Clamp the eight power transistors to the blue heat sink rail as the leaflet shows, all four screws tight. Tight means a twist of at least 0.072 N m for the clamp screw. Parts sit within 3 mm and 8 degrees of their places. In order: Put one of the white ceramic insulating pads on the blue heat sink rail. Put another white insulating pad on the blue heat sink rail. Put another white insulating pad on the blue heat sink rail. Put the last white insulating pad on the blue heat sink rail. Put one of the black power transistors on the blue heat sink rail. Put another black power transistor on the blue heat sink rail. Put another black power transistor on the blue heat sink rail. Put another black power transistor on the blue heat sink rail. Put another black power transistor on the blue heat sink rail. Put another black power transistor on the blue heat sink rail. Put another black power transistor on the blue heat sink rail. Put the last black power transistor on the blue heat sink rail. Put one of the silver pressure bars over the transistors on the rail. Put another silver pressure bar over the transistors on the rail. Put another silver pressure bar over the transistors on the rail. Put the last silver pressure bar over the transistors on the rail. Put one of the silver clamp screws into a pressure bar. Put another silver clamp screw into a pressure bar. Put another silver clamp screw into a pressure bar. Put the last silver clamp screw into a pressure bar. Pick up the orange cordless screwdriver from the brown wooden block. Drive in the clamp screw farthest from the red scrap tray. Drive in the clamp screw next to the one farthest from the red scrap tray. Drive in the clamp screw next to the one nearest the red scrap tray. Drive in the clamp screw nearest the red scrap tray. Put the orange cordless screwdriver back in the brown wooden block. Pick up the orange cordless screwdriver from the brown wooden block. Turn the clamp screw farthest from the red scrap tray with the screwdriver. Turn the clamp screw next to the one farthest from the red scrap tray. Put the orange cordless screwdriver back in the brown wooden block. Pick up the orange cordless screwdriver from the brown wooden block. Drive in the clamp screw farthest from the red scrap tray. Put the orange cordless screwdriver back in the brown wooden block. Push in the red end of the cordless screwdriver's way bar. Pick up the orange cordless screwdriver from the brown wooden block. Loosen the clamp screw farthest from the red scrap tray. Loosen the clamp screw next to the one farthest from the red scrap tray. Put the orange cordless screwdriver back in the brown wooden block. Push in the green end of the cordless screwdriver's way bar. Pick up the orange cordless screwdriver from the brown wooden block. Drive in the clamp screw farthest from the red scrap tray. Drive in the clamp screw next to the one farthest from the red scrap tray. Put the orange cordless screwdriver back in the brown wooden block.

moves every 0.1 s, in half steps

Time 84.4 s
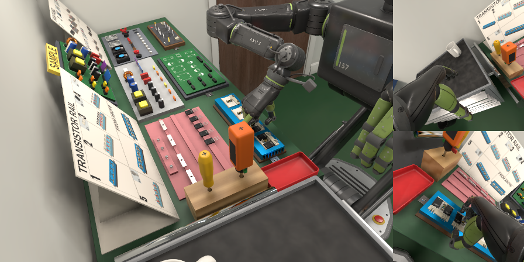C542 R529649412500600500411500455030t516516607i516578608m506543573r490541562l479539557e508596486 L559577325500600500587500549096t515512623i521394624m504394625r487393622l472396602e625585315

R501488504r500500502l500500502
R499482504r500500502
R485474500r500500502l500500502
R469470499r500500502
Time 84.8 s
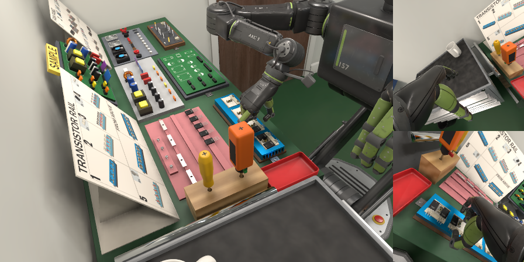C542 R527645411500600500411500455030t516516607i516578608m506543574r490541565l478538559e509594487 L559577325500600500587500549096t515512623i521394624m504394625r487393622l472396602e625585315

R445474494500502500500
R426484490500504500500e500492527
R412494486e501494523
R411502484498504501500
